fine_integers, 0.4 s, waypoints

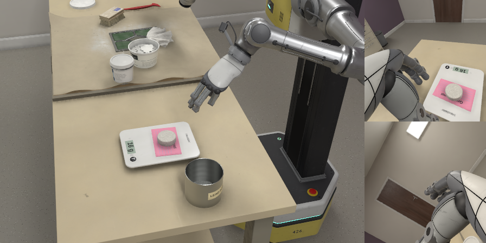R 616 1 1212, 53 84 10, 85 -53 2, 104, tips 9 -10 133, 25 112 135, 7 113 135, -11 113 131. L 542 475 1076, 26 -28 -93, -73 -68 0, 68, tips 12 -9 134, 26 -93 135, 7 -92 136, -11 -43 71. Camera 846 1499 1830, -18 -77 -62, -97 23 0
61570,95,121245,-15045,-8519,-16880,10370,876,-995,13308,2490,11223,13493,653,11266,13535,-1139,11306,13135,54227,47468,107608,26985,-11691,5251,6766,1170,-862,13403,2581,-9255,13543,660,-9242,13556,-1069,-4339,7110

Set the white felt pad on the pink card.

61500,61,121286,-15032,-8513,-16898,10370,877,-993,13308,2491,11221,13493,654,11266,13535,-1140,11305,13136,54103,47505,107708,26985,-11696,5238,6767,1145,-776,13403,2578,-9303,13541,656,-9200,13556,-1070,-4321,7115
